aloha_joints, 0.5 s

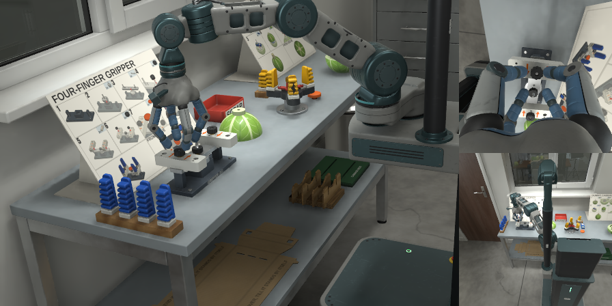R joints -83 41 45 52 2 83 79, 458 494 129, 1 0 -100, 78 -63 0, 47, tips 0 -34 158, 33 0 157, 0 33 158, -33 0 157. Torso joints 459. Base. Camera -386 1677 706, 47 -79 -40, -87 -48 -9
[-1.443, 0.718, 0.783, 0.914, 0.028, 1.441, 1.380, 0.30, 0.000, -0.034, 0.158, 0.033, 0.000, 0.157, 0.000, 0.033, 0.158, -0.033, 0.000, 0.157, 0.459, 0.000, 0.000, 0.000]

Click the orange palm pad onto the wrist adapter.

[-1.566, 1.038, 0.503, 1.244, 0.021, 1.390, 0.975, 0.32, 0.000, -0.035, 0.158, 0.036, 0.000, 0.157, 0.000, 0.036, 0.158, -0.035, 0.000, 0.157, 0.460, 0.000, 0.000, 0.000]
